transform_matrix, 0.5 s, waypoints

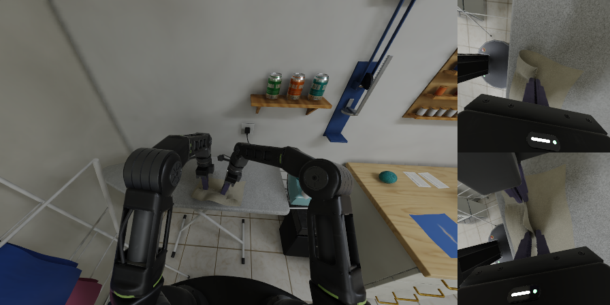R 526 69 903, -14 33 -94, 98 -7 -17, 14. L 531 162 921, -17 1 -99, 98 -6 -17, 2. Camera 58 7 1560, 76 6 -65, 8 -100 0
right matrix: 0.120 0.983 -0.136 0.526 0.942 -0.070 0.328 0.069 0.313 -0.167 -0.935 0.903; gripper: 0.014
left matrix: 0.060 0.984 -0.169 0.531 0.998 -0.059 0.008 0.162 -0.002 -0.169 -0.986 0.921; gripper: 0.002

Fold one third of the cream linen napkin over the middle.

right matrix: 0.120 0.984 -0.135 0.526 0.942 -0.070 0.328 0.069 0.314 -0.166 -0.935 0.902; gripper: 0.000
left matrix: 0.059 0.984 -0.170 0.531 0.998 -0.059 0.008 0.162 -0.002 -0.170 -0.985 0.921; gripper: 0.000
